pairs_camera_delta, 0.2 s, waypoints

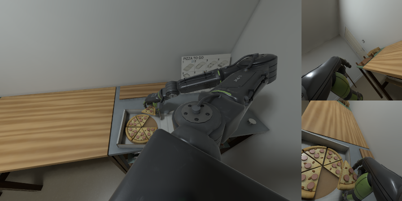R 3 56 664, 0 69 73, -89 -33 31, 43, tips 16 7 124, 15 86 125, 7 44 67, -10 41 60, -22 40 54. L -519 359 267, -67 33 66, 67 64 37, 57, tips 15 2 125, 15 -96 126, 6 -44 74, -10 -40 66, -21 -39 60. Base. Head -57 47. Camera 1443, 0 -69 -73

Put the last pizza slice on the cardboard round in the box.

R: position x=+13 y=+20 z=-13 rotation rx=-0.3 ry=-5.9 rz=-6.4 grip=-15 thumb thumb_x=-1 thumb_y=+6 thumb_z=+0 index index_x=+0 index_y=-5 index_z=+0 middle middle_x=+0 middle_y=+0 middle_z=+0 ring ring_x=+0 ring_y=+0 ring_z=+1 little little_x=+0 little_y=+0 little_z=+0 | L: position x=+0 y=+0 z=+0 grip=-1 thumb thumb_x=+0 thumb_y=+0 thumb_z=+0 index index_x=+0 index_y=+0 index_z=+0 middle middle_x=+0 middle_y=+0 middle_z=+0 ring ring_x=+0 ring_y=+0 ring_z=-1 little little_x=+0 little_y=+0 little_z=+0 | base forward=+0 left=+0 turn_left=+0.0 | head pan=+0.2 tilt=+0.0
